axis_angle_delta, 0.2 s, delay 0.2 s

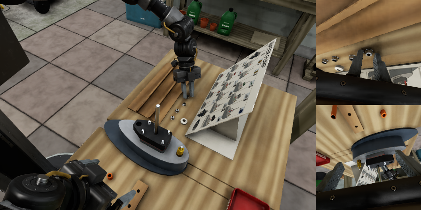R 469 -9 992, 17 56 -81, -96 29 0, 110. L 561 489 818, 30 -36 -88, 77 64 0, 23. Base. Camera 602 -128 1468, -18 61 -77, 94 34 5

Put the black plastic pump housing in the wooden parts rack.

right position: 0.0 0.0 0.0
left position: -0.5 0.0 4.2; rotation: 0.18 -0.36 -0.92 1.6
base: 0.0 0.0 0.0
